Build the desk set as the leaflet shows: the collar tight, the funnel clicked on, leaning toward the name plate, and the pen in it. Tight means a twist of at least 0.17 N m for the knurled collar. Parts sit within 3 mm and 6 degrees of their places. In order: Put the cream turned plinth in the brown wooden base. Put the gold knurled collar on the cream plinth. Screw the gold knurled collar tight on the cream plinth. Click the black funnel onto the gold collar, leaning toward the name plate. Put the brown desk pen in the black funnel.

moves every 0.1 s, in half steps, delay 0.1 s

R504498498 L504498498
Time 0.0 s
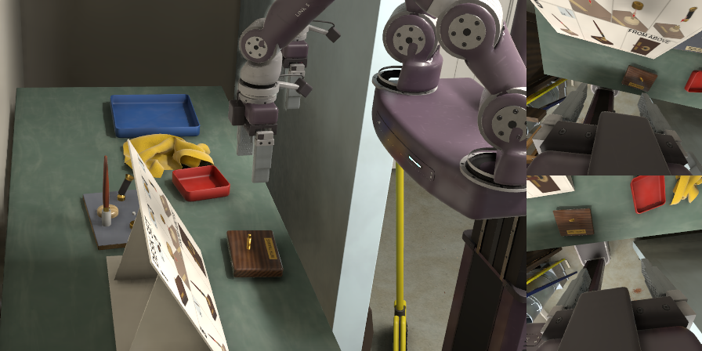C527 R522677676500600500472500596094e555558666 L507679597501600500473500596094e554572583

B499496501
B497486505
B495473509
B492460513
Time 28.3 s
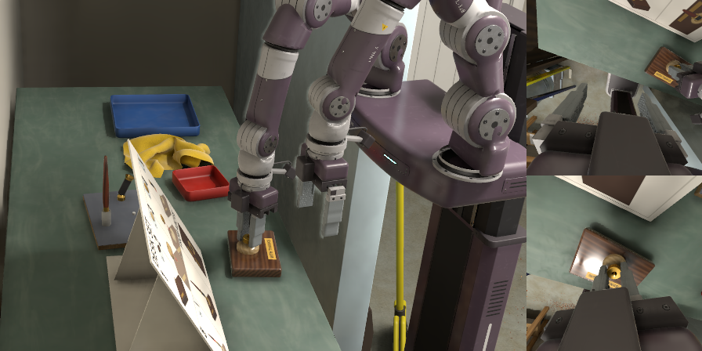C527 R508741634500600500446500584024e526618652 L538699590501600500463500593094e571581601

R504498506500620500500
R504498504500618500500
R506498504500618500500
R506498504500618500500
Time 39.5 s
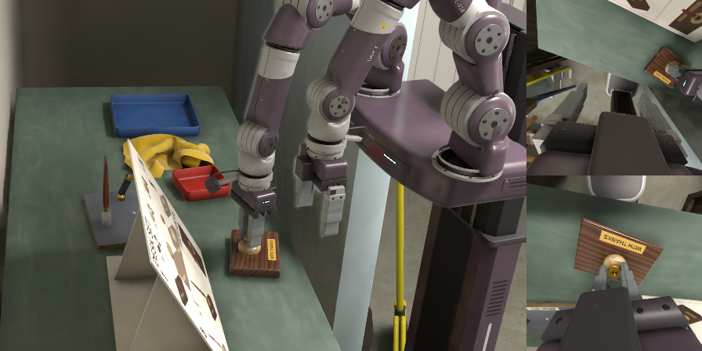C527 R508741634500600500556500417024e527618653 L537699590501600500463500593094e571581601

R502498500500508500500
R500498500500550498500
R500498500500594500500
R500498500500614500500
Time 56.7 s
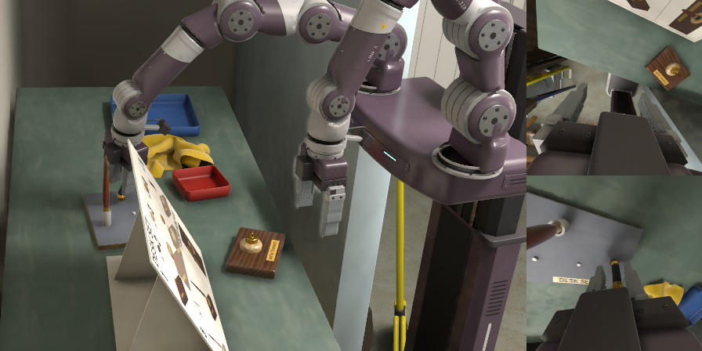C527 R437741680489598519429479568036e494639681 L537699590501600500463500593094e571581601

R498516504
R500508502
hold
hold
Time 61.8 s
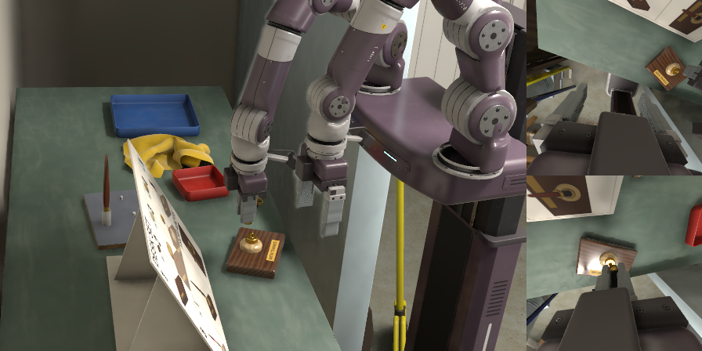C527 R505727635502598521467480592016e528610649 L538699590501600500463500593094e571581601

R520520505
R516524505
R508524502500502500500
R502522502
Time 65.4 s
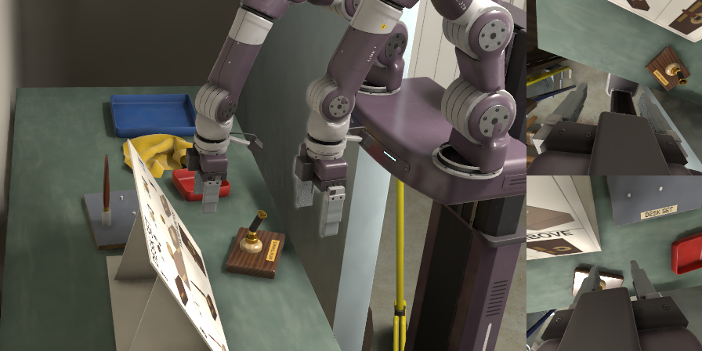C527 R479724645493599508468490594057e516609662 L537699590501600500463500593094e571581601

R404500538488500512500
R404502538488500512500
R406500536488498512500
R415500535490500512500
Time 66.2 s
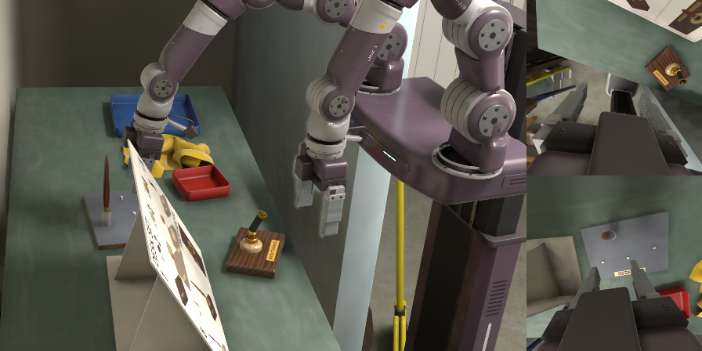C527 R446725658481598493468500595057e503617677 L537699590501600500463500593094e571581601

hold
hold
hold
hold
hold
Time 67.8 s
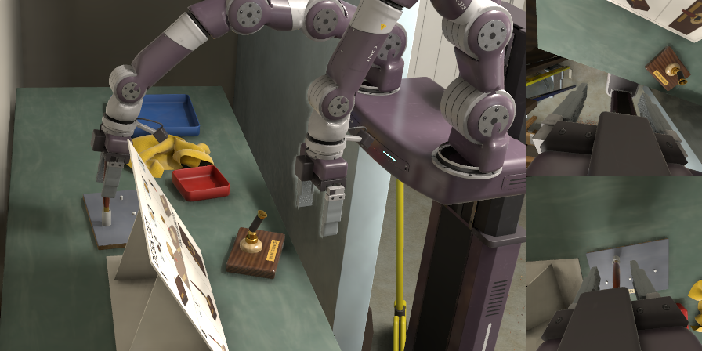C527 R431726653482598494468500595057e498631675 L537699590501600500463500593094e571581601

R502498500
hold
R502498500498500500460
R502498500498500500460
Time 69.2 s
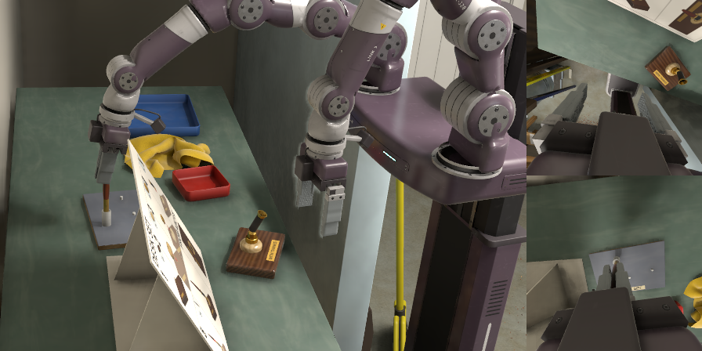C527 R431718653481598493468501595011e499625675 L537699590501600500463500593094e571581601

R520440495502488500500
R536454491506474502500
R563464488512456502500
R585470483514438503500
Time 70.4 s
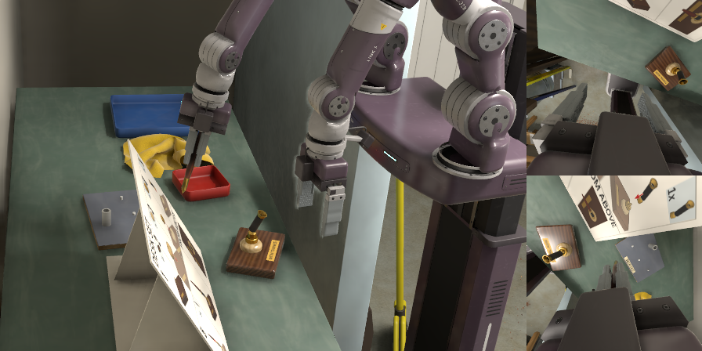C527 R482701641481598498403481486011e529590669 L537699590501600500463500593094e571581601

R607490478516422501500
R607492480516422501500
R605496480518420499500
R603498480518420499500
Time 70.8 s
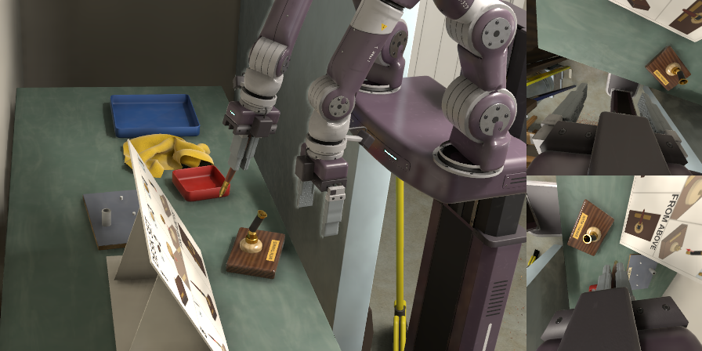C527 R505700635481598499428486432011e542585666 L538699590501600500463500593094e571581601

R595504482514428499500
R585508485512438498500
R563508488510454498500
R540506494506470498500
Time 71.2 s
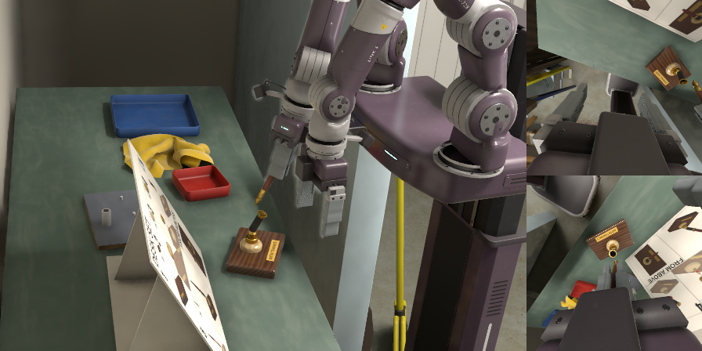C527 R522701631481598501466494406011e551584662 L538699590501600500463500593094e571581601

R520506499502486498500
R506502500
hold
hold
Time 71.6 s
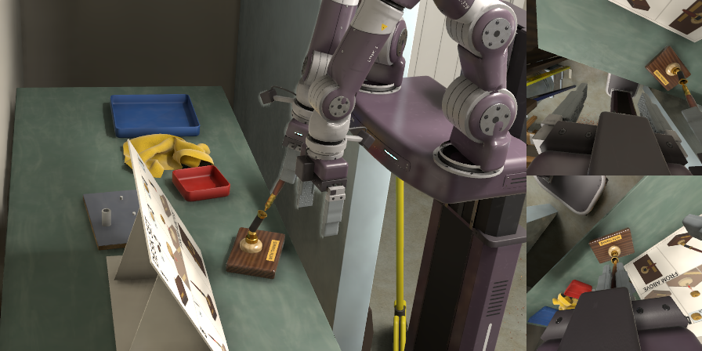C527 R524702631482598501472496404011e551584661 L537699590501600500463500593094e571581601

hold
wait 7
R496512508502500500508
R490526512
R488530510
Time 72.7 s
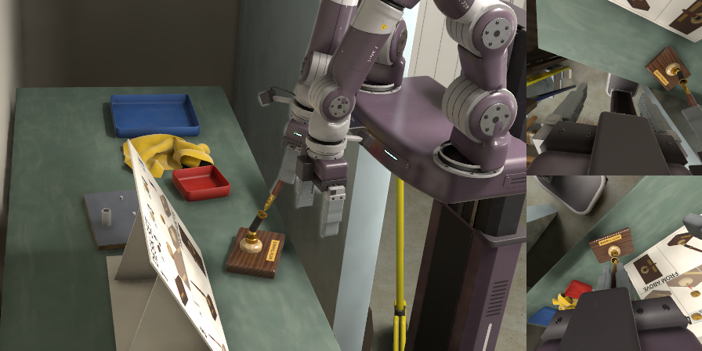C527 R523704632482598501472496404012e549586660 L538699590501600500463500593094e571581601

R488528506500502500508
R490526504
R490526504
R490522504
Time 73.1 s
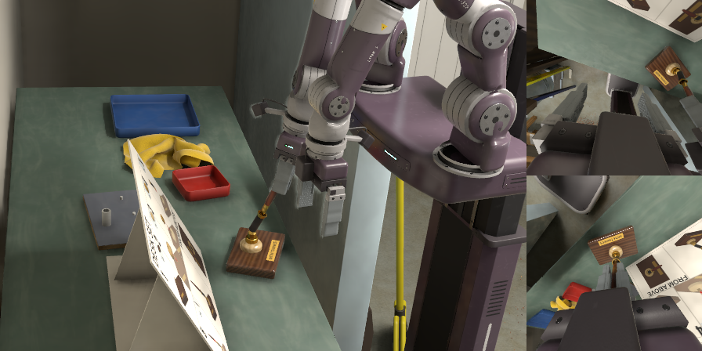C527 R520710633483598502471497404012e546590657 L537699590501600500463500593094e571581601

R494518504
R498510502
hold
hold
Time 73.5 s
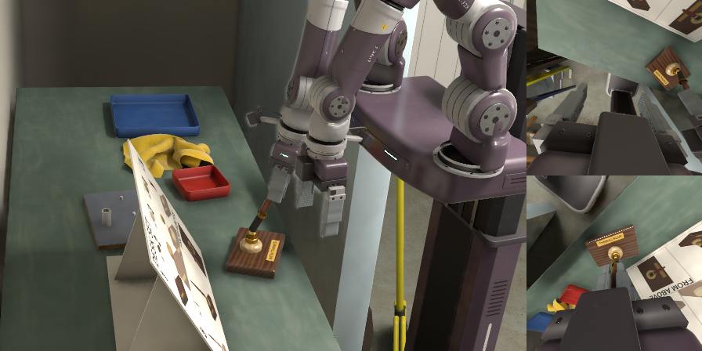C527 R519714633483598502471497404012e544592655 L538699590501600500463500593094e571581601

hold
hold
R502498502500500500524
hold
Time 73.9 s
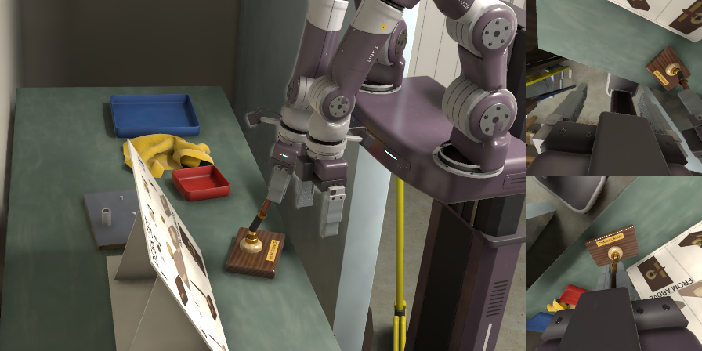C527 R519714633483598502471497404012e544592655 L537699590501600500463500593094e571581601

hold
hold
hold
hold
R510476500
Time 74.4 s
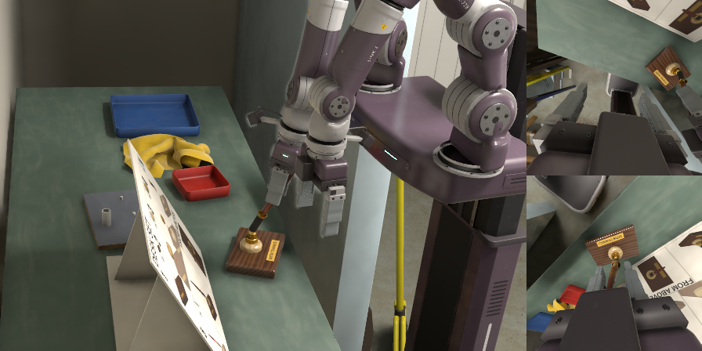C527 R519714633483598502471497404036e544592655 L538699590501600500463500593094e571581601

R520450501
R532426501
R540412506
R541414522
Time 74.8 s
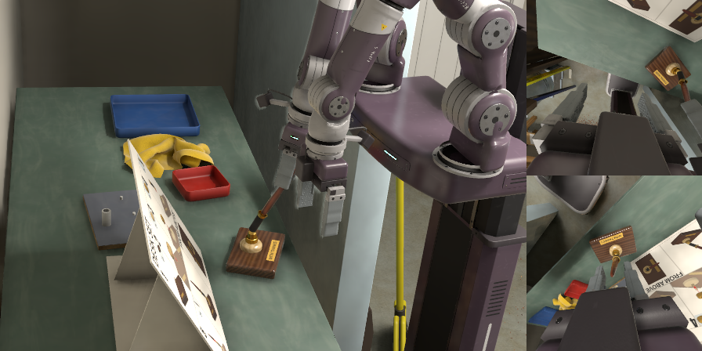C527 R525699633482598501471496404036e553582664 L538699590501600500463500593094e571581601

R537428535
R527450535
R517470525
R510486512
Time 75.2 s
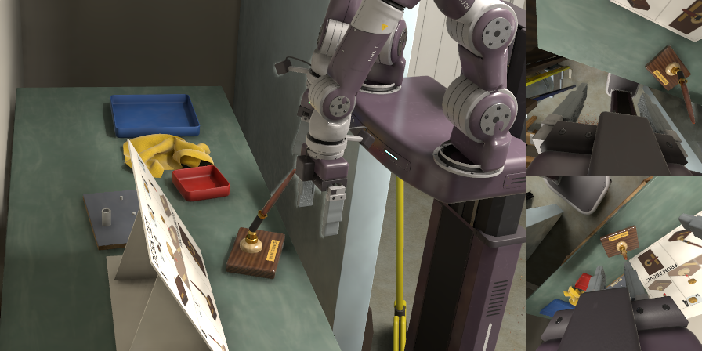C527 R531687639482598501471496404036e560574676 L538699590501600500463500593094e571581601

R504496504
hold
hold
hold
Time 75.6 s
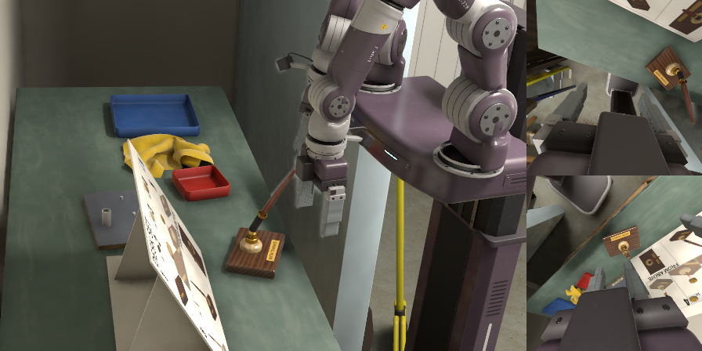C527 R531687639483598502471497404036e560574676 L538699590501600500463500593094e571581601

hold
hold
hold
hold
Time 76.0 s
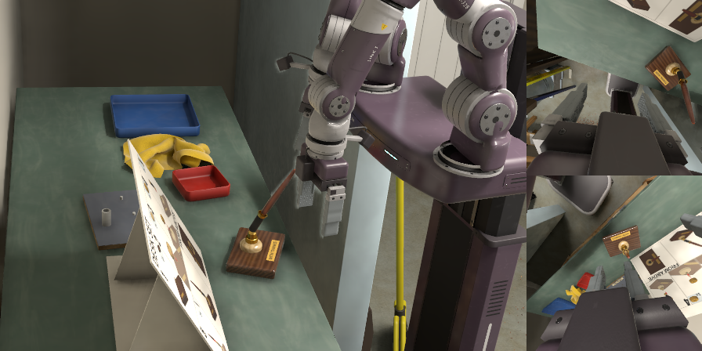C527 R531687639483598502471497404036e560574676 L538699590501600500463500593094e571581601

hold
hold
hold
hold
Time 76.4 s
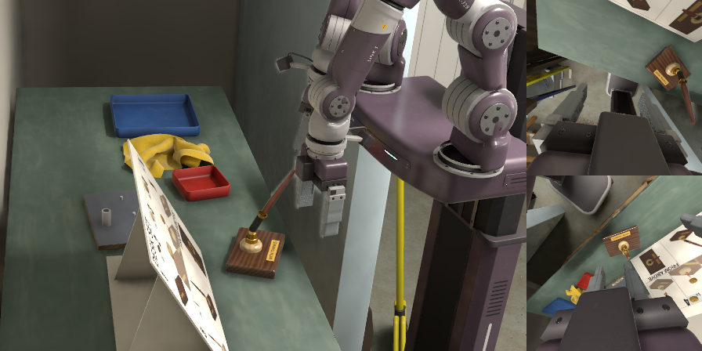C527 R531687639483598502471497404036e560574676 L538699590501600500463500593094e571581601

done
